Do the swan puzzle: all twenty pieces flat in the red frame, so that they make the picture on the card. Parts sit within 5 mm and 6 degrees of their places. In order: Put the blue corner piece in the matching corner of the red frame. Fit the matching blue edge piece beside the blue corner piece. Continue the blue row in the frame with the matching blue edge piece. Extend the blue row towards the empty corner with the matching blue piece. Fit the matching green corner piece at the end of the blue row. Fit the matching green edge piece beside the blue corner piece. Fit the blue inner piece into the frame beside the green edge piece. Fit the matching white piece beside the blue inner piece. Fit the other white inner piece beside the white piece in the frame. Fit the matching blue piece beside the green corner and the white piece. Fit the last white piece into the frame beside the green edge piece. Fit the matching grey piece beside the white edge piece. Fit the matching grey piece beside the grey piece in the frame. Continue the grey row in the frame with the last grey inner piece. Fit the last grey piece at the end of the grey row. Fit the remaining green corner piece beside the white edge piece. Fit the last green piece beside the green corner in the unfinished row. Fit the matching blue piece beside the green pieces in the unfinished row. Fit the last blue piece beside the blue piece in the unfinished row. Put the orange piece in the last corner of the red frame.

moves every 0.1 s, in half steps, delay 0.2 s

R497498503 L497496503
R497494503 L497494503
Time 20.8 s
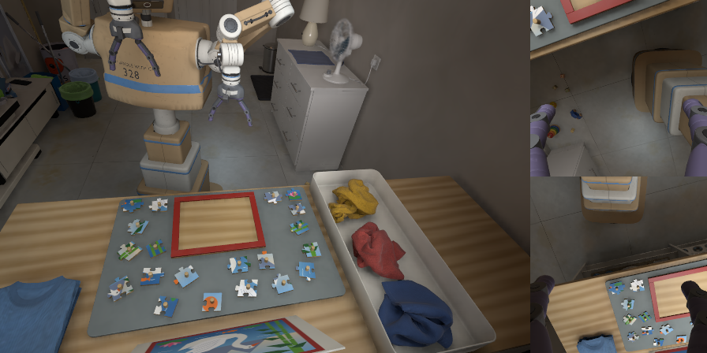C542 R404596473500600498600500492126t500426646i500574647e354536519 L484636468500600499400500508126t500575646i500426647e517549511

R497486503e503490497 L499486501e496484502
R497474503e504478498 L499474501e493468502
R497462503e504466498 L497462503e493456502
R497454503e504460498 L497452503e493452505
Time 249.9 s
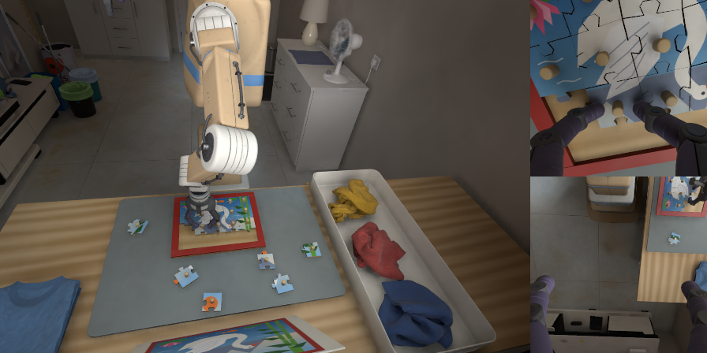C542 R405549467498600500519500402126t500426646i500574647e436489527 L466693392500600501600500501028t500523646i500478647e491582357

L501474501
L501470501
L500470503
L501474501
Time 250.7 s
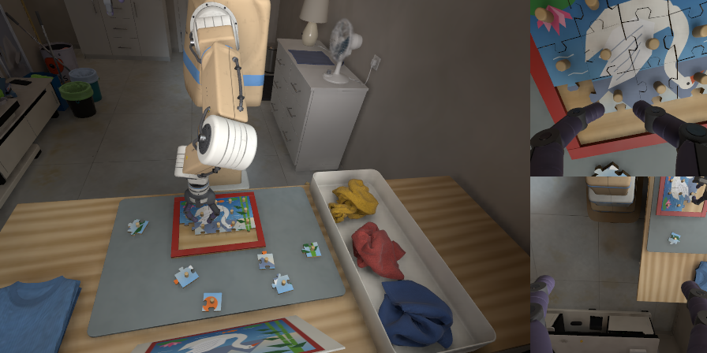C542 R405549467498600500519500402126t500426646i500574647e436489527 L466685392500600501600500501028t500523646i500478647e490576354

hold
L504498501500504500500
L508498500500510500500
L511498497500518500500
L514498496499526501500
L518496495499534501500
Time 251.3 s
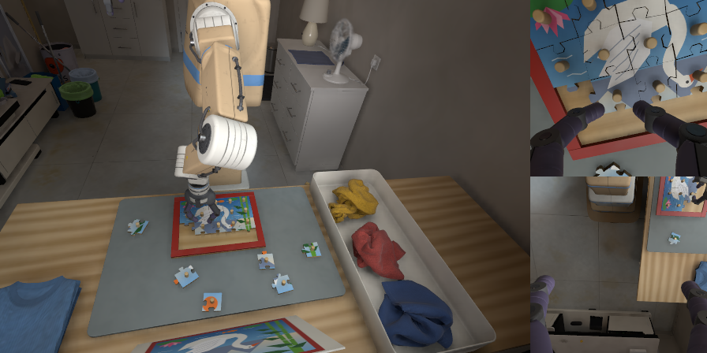C542 R405549467498600500519500402126t500426646i500574647e436489527 L467685391501600501600499496028t500523646i500478647e490576354

L521496492500538500500
L521496492500540500500
L521498492500540500500
L521498492500540500500
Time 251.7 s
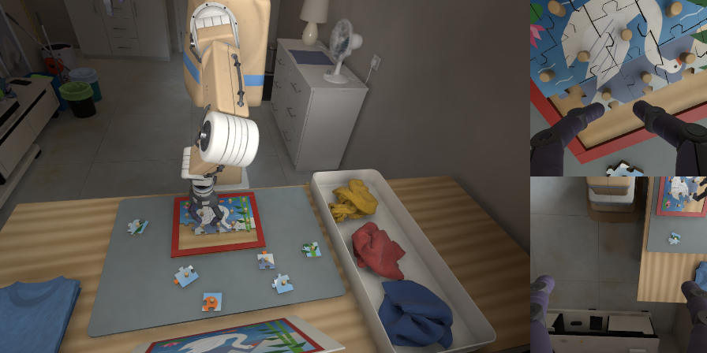C542 R405549467498600500519500402126t500426646i500574647e436489527 L470685390501600501596500471028t500523646i500478647e491573353

L521498492500540500500
L521498492500540500500
L524498492500540500500
L521496492500540500500
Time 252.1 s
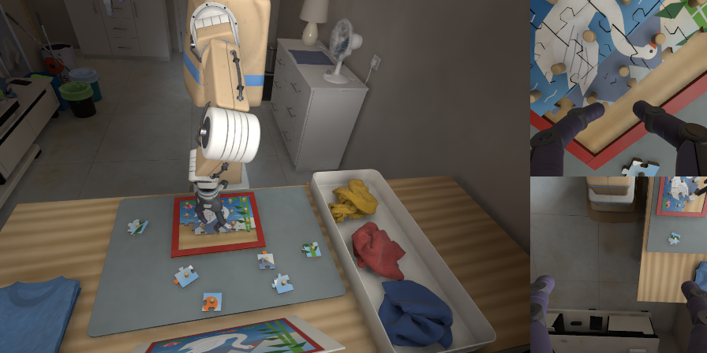C542 R405549467498600500519500402126t500426646i500574647e436489527 L474685388501600501585500448028t500523646i500478647e492571353

L521496492500540500500
L521496492500540500500
L521496492499540501500
L521496492499540501500
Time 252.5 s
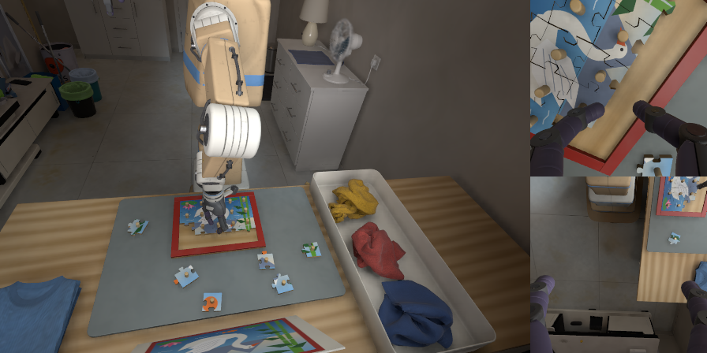C542 R405549467498600500519500402126t500426646i500574647e436489527 L479685385501600501564500423028t500523646i500478647e492567352

L524498492500538500500
L521498492500538500500
L521498492500540500500
L521498492500540500500
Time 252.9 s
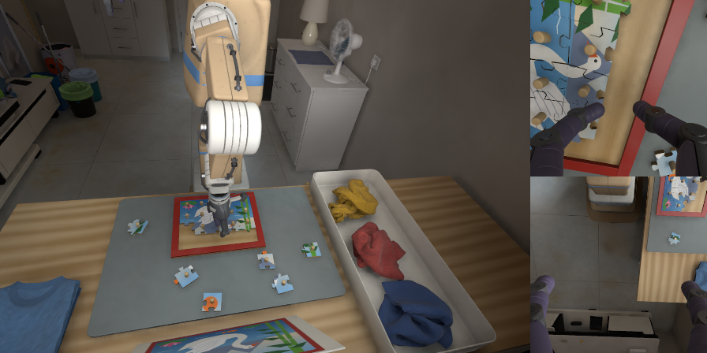C542 R405549467498600500519500402126t500426646i500574647e436489527 L484685383501600500539500408028t500523646i500478647e493565352

L521496492500540500500
L522496490500540500500
L522498493500538500500
L521498492499540501500
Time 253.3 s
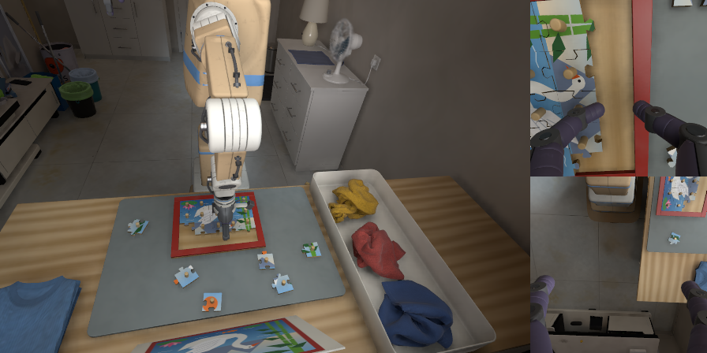C542 R405549467498600500519500402126t500426646i500574647e436489527 L487685381501600500514500401028t500523646i500478647e493564351

L521498492499540501500
L521498492500540500500
L521498492500540500500
L521498492500540500500
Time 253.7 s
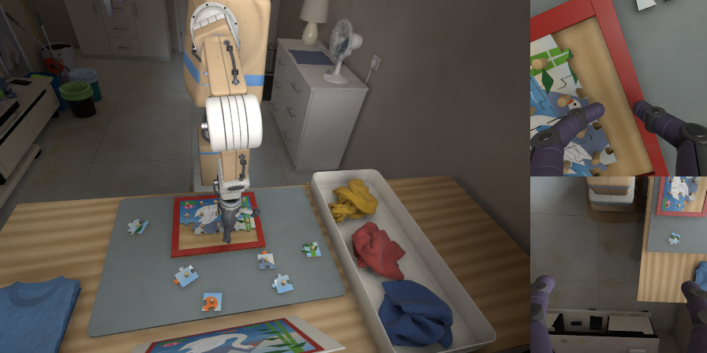C542 R405549467498600500519500402126t500426646i500574647e436489527 L492685378501600500482500402028t500523646i500478647e493563351

L522498493500538500500
L522496493500538500500
L521496492500540500500
L521496492500540500500
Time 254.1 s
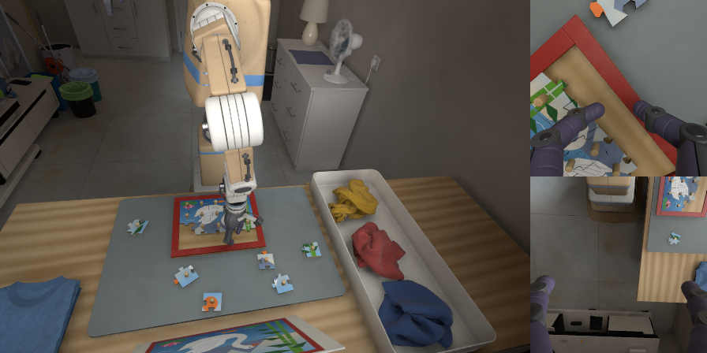C542 R405549467498600500519500402126t500426646i500574647e436489527 L497685376501600500454500411028t500523646i500478647e494562351

L521496492499540501500
L522498490499540501500
L522498490500540500500
L522498493500540500500
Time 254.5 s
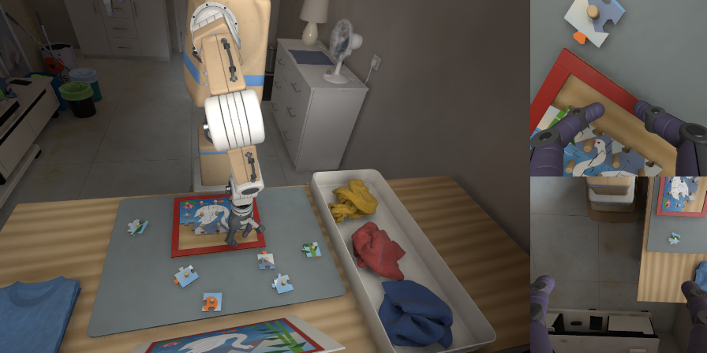C542 R405549467498600500519500402126t500426646i500574647e436489527 L501685373501600499430500428028t500523646i500478647e494562351

L522496493500540500500
L521496492500540500500
L519496490500538500500
L521498492499540501500
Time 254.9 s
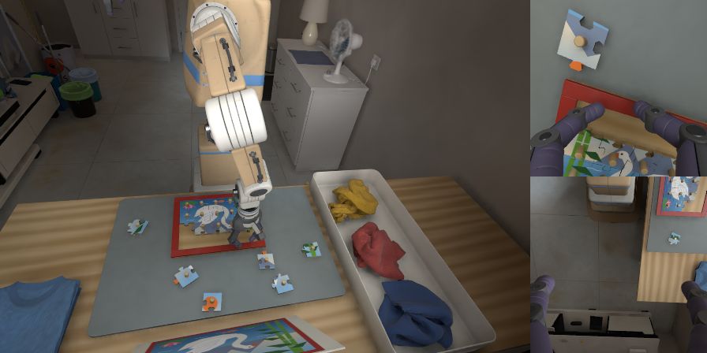C542 R405549467498600500519500402126t500426646i500574647e436489527 L505685371501600500413500452028t500523646i500478647e495562351

L522498493499540501500
L521496492500540500500
L521496492500540500500
L521498492500538500500
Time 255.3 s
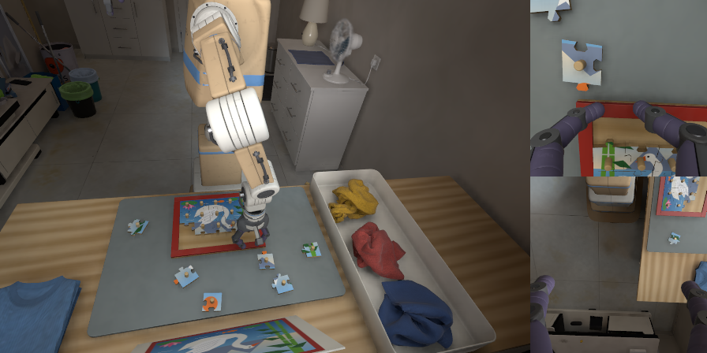C542 R405549467498600500519500402126t500426646i500574647e436489527 L509685368500600499402500479028t500523646i500478647e495562352

L521498492500538500500
L519498493500538500500
L521498492499540501500
L522498493499540501500
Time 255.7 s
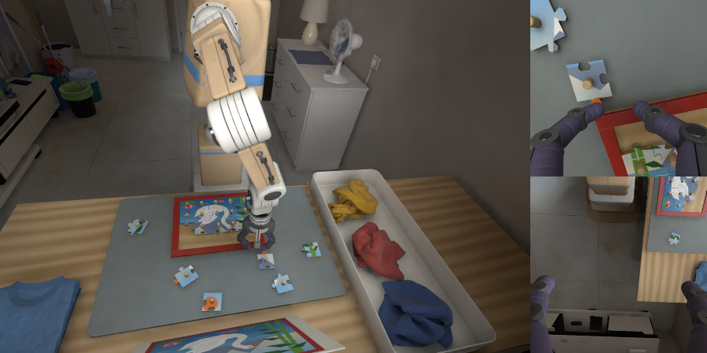C542 R405549467498600500519500402126t500426646i500574647e436489527 L513685366500600500400500504028t500523646i500478647e496562352

L521496492500540500500
L521496492500540500500
L521496492500538500500
L519496493500534500500
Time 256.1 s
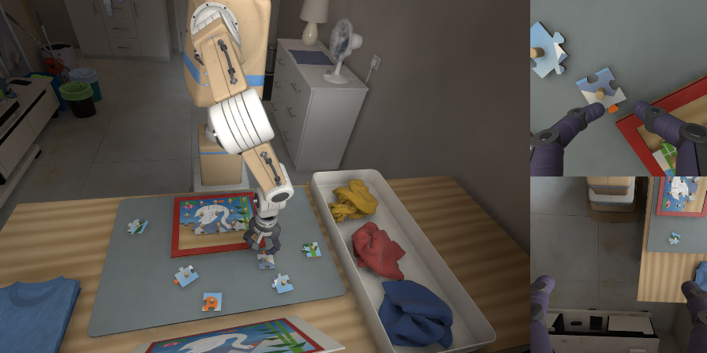C542 R405549467498600500519500402126t500426646i500574647e436489527 L517685364500600500407500537028t500523646i500478647e497563352

L517498493500530500500
L513502498499522501500
L508506500497514500500
L504510501
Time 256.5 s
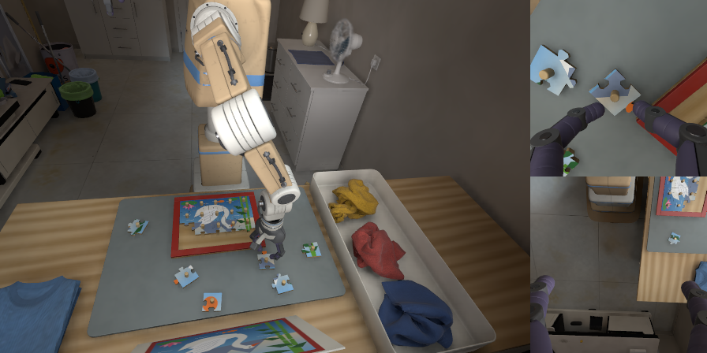C542 R405549467498600500519500402126t500426646i500574647e436489527 L520685362500600500418500558028t500523646i500478647e498564353

L501516501500502500500
L500520500
L501520501
L500520503
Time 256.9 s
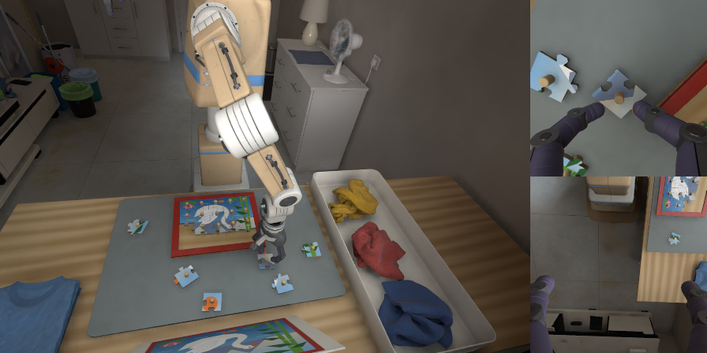C542 R405549467498600500519500402126t500426646i500574647e436489527 L521688362499600500421500561028t500523646i500478647e500567354

L500518503
L500512503
L500508503
L501504501
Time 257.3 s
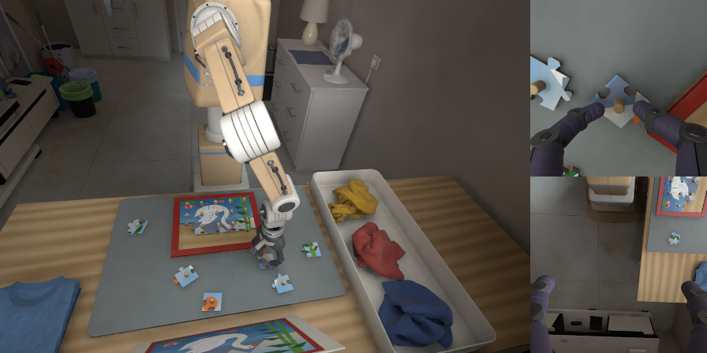C542 R405549467498600500519500402126t500426646i500574647e436489527 L521693361499600500421500561028t500523646i500478647e501570355

L501500501
hold
hold
L502498504
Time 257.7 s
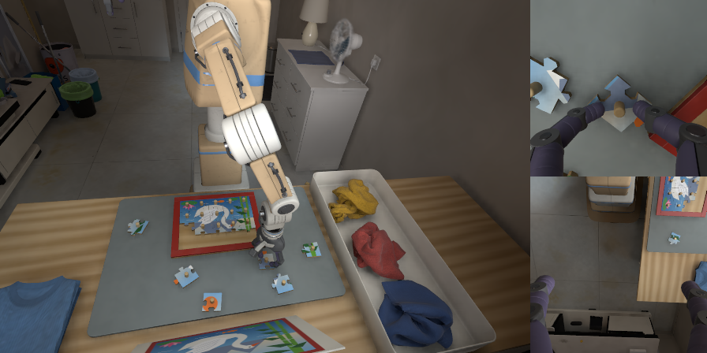C542 R405549467498600500519500402126t500426646i500574647e436489527 L521694361499600500421500561028t500523646i500478647e501571355

L502500504t500495500i500505500
hold
Lt500495500i500505500
Lt500495500i500505500
Lt500495500i500505500
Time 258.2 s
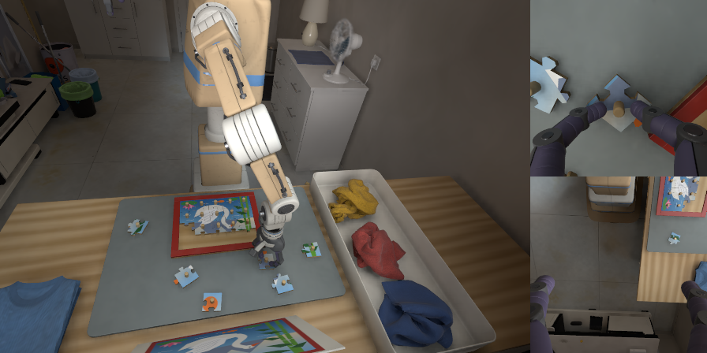C542 R405549467498600500519500402126t500426646i500574647e436489527 L521695362499600499421500561020t500518646i500482647e501571356

Lt500495500i500505500
Lt500495500i500505500
Lt500497500i500505500
L503498503t500497499i500505498
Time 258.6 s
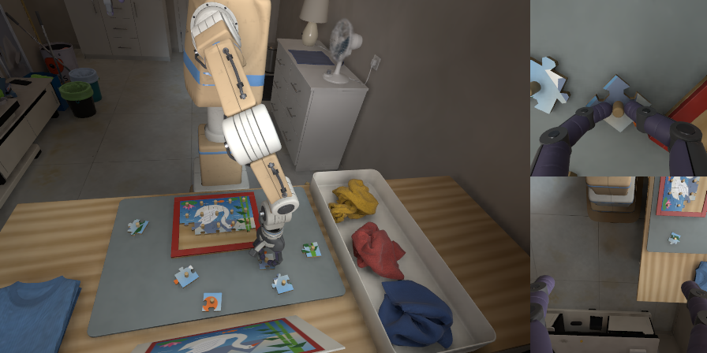C542 R405549467498600500519500402126t500426646i500574647e436489527 L521694362499600499421500561009t500512647i500487647e501571356

Lt500494497i500509496
Lt500491496i500513494
hold
Lt500491496i500513494
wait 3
L500486503
L501474501
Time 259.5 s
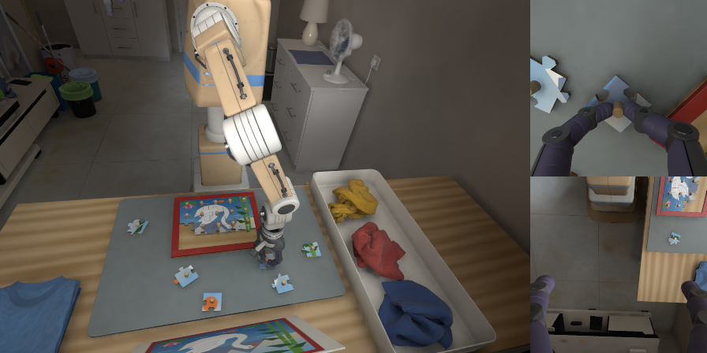C542 R405549467498600500519500402126t500426646i500574647e436489527 L521695362499600499421500561007t500512646i500488646e501572356

L501462501
L500454503
L499458504500496500500
L496468504500490500500
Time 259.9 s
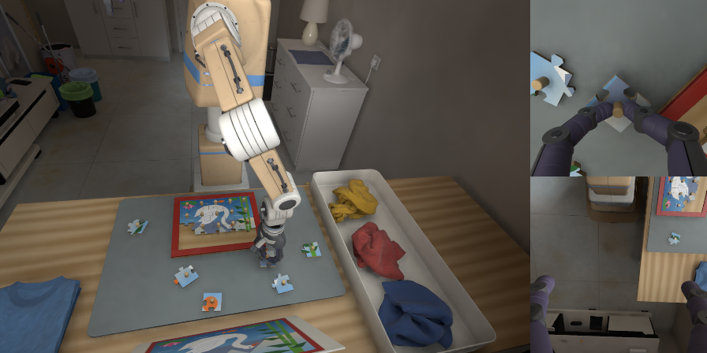C542 R405549467498600500519500402126t500426646i500574647e436489527 L521688362500600499421500561007t500511646i500488646e499566353

L488482508500482500500
L482494511500474500500
L477498511500466500500
L474498511501462501500
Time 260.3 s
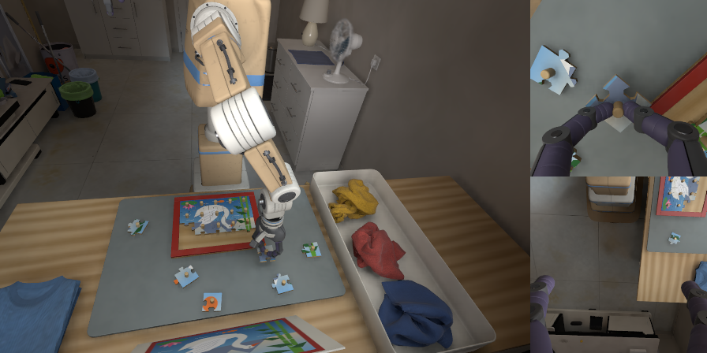C542 R405549467498600500519500402126t500426646i500574647e436489527 L519684363500600499414500551007t500511646i500488646e497563352

L470498513501462501500
L471496514500460500500
L472496513499460499500
L471498514500460500500
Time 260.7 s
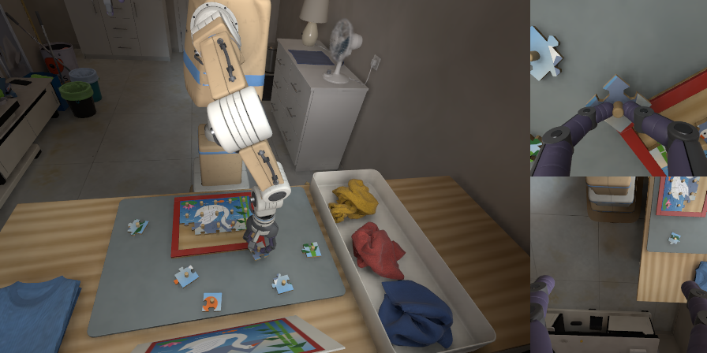C542 R405549467498600500519500402126t500426646i500574647e436489527 L513684365500600500403500525007t500511646i500488646e496561352

L470498513500460500500
L472496513500460500500
L472496513500460500500
L474498514500462500500
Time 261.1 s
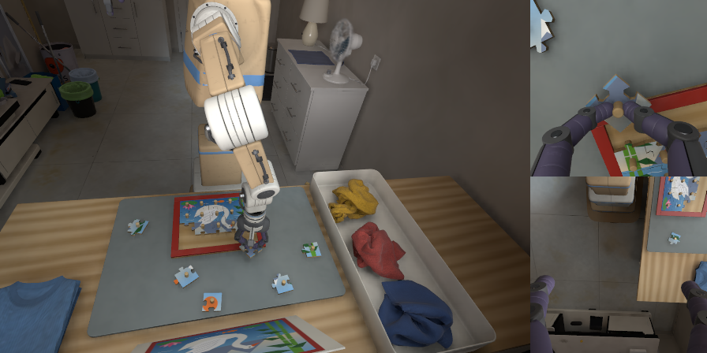C542 R405549467498600500519500402126t500426646i500574647e436489527 L507684368500600499400500496007t500511646i500488646e494561351

L473498516500460500500
L471498514500460500500
L472496513500460500500
L472496513500460500500
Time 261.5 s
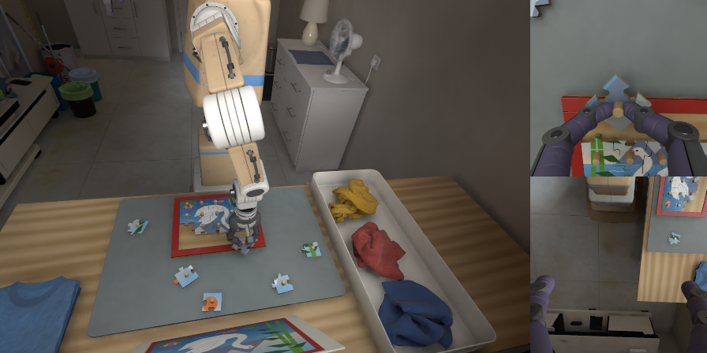C542 R405549467498600500519500402126t500426646i500574647e436489527 L502684370500600499404500471007t500511646i500488646e493560351

L471496514500460500500
L472498513500462500500
L472498513500462500500
L474496514500460500500
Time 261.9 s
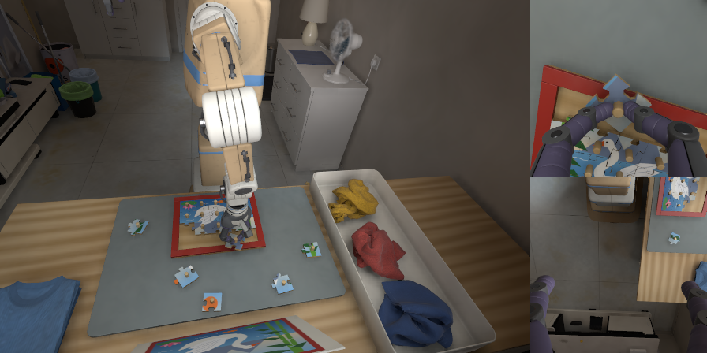C542 R405549467498600500519500402126t500426646i500574647e436489527 L495684373501600500419500442007t500511646i500488646e492560351

L474496514500460500500
L471496514500460500500
L471498514500462500500
L472498513500462500500
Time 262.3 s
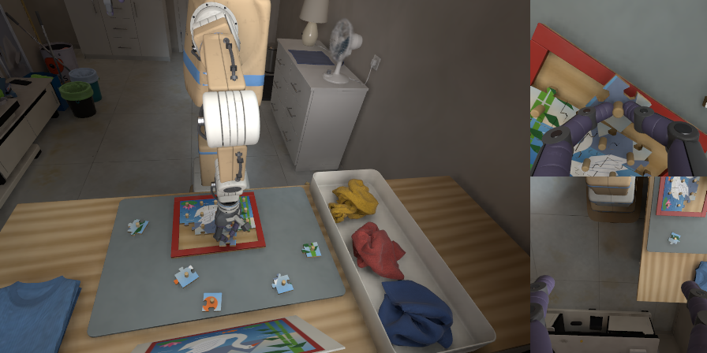C542 R405549467498600500519500402126t500426646i500574647e436489527 L489684376501600500439500421007t500511646i500488646e492561351

L472496513500460500500
L472496513500460500500
L472496513500460500500
L472498513500460500500
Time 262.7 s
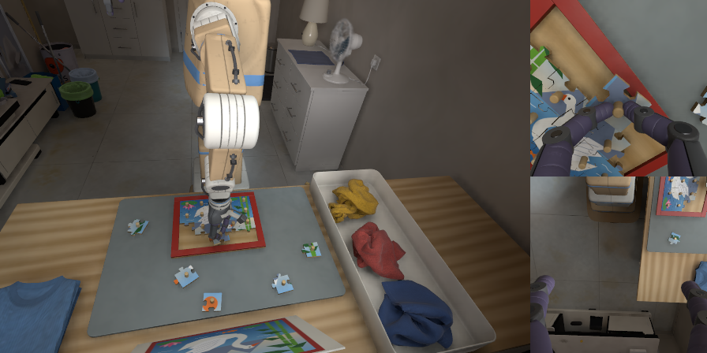C542 R405549467498600500519500402126t500426646i500574647e436489527 L482684379501600500464500407007t500511646i500488646e491563351

L472498513500462500500
L472498513500460500500
L474496514499460499500
L474496514499462499500
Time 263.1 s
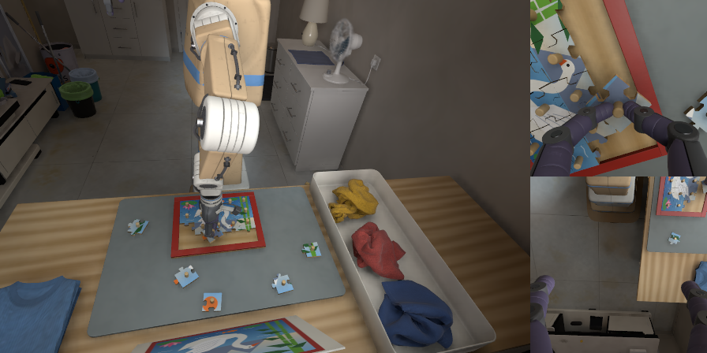C542 R405549467498600500519500402126t500426646i500574647e436489527 L476684381501600500493500400007t500511646i500488646e491566351

L471498514500460500500
L471498514500460500500
L474498514500460500500
L472498513500460500500e487518502
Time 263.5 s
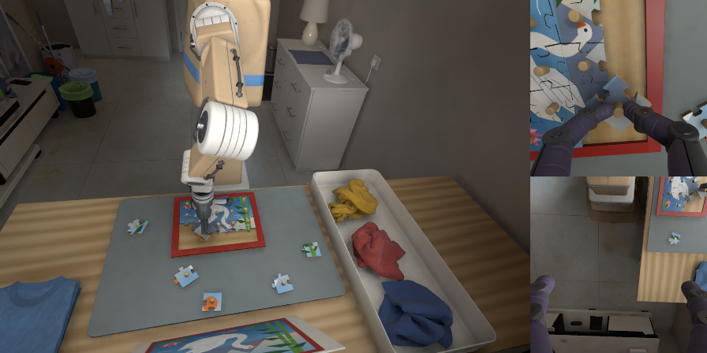C542 R405549467498600500519500402126t500426646i500574647e436489527 L470684384501600500522500402007t500511646i500488646e490569352

L474498511500460500500
L471498514500460500500
L471498514500460500500
L472496513500460500500
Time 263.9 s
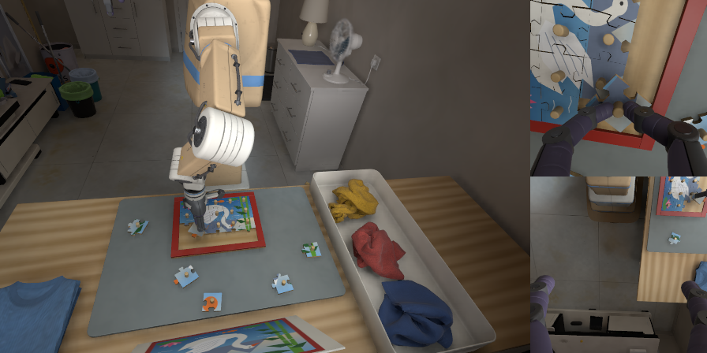C542 R405549467498600500519500402126t500426646i500574647e436489527 L463684386501600501549500413006t500511646i500488646e488573353

L472496513500460500500
L474496514499462499500
L475496513499466499500
L479498511500470500500
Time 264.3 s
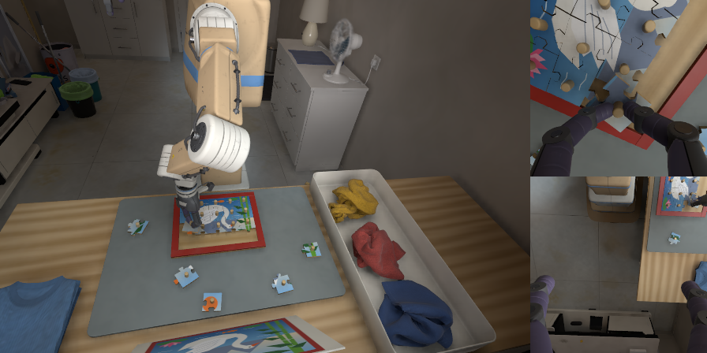C542 R405549467498600500519500402126t500426646i500574647e436489527 L457684389501600501572500430006t500511646i500488646e486578354

L485500508500478500500
L491502508500486500500
L497504503
L500506503499498501500
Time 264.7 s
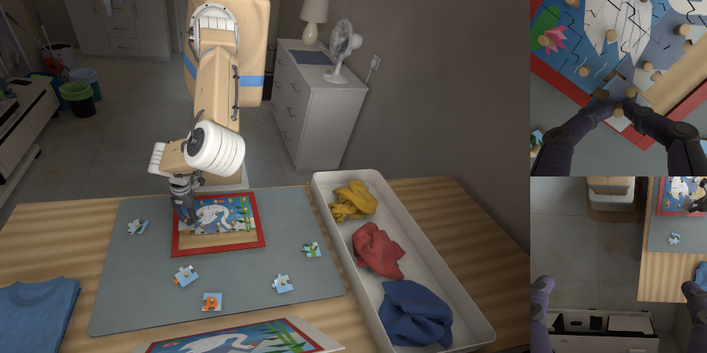C542 R405549467498600500519500402126t500426646i500574647e436489527 L453685390501600501582500443006t500511646i500488646e484582355

L502510504
L501512501
L501512501
L503510503
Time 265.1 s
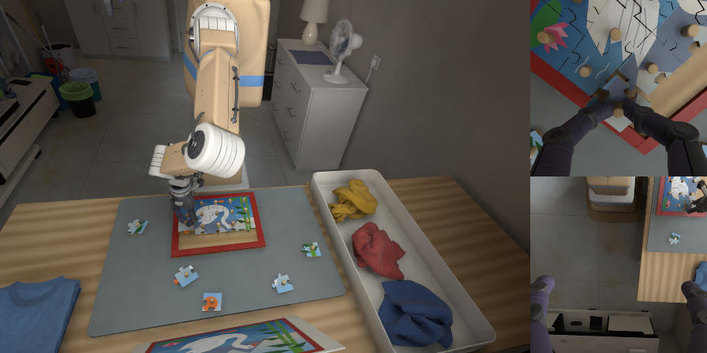C542 R405549467498600500519500402126t500426646i500574647e436489527 L453687390500600501583500444006t500511646i500488646e484583356

L502508504
L500508503
L501506501
L501502501
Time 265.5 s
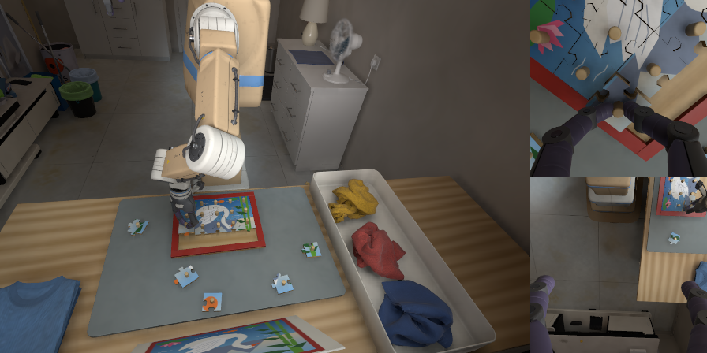C542 R405549467498600500519500402126t500426646i500574647e436489527 L453690390500600501583500444006t500511646i500488646e484585357

hold
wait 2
L503498500500498500500
L503500500
hold
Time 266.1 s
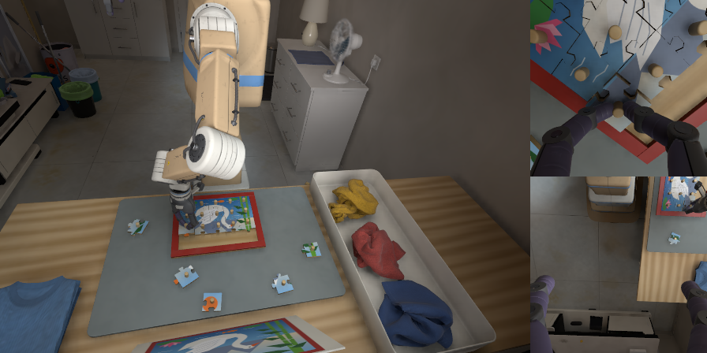C542 R405549467498600500519500402126t500426646i500574647e436489527 L453690390500600501583500444006t500511646i500488646e485585357

hold
hold
L502498504
L502498504500502500500
L503500503
